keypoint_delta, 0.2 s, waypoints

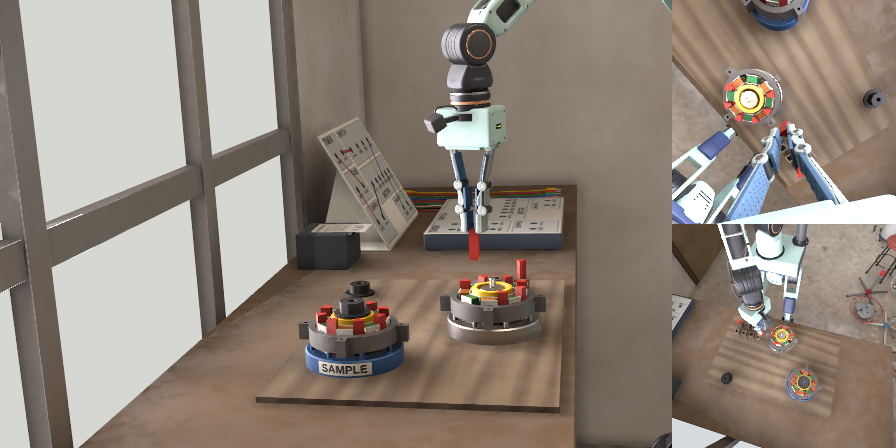R 205 326 1554, 0 100 0, -82 0 57, 13. Base. Camera 495, -1 20 98, 100 6 0

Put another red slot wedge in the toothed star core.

R484500452492500513507500485 B500500500
